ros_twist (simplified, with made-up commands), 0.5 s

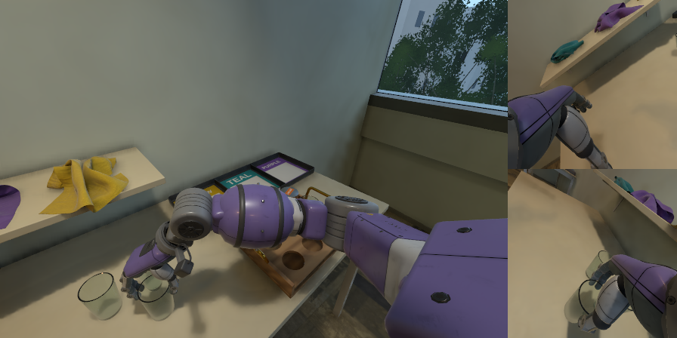R 494 -75 879, 0 0 -100, 63 78 0, 57, tips 15 11 124, 24 83 125, 6 83 125, -10 40 66. L 384 455 1003, 0 0 -100, -100 1 0, 96, tips 15 12 123, 21 -106 124, 4 -106 125, -13 -107 122. Base. Head -41 29. Camera 160 -60 1322, 65 -58 -49, -66 -75 0

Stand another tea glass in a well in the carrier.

right_twist: {linear: {x: 0.000, y: 0.000, z: 0.000}, angular: {x: 0.00, y: 0.00, z: 0.00}}
right_gripper: {position: 0.040}
right_thumb: {thumb_x: 0.001, thumb_y: 0.017, thumb_z: -0.002}
right_index: {index_x: -0.001, index_y: -0.006, index_z: 0.000}
right_middle: {middle_x: 0.000, middle_y: -0.003, middle_z: -0.002}
right_ring: {ring_x: 0.000, ring_y: 0.000, ring_z: -0.010}
left_twist: {linear: {x: 0.000, y: 0.000, z: 0.000}, angular: {x: 0.00, y: 0.00, z: 0.00}}
left_gripper: {position: 0.096}
left_thumb: {thumb_x: 0.000, thumb_y: 0.000, thumb_z: 0.000}
left_index: {index_x: 0.000, index_y: 0.000, index_z: 0.000}
left_middle: {middle_x: 0.000, middle_y: 0.000, middle_z: 0.000}
left_ring: {ring_x: 0.000, ring_y: 0.000, ring_z: 0.000}
cmd_vel: {linear: {x: 0.000, y: 0.000}, angular: {z: 0.000}}
head: {pan: 0.00, tilt: 0.00}
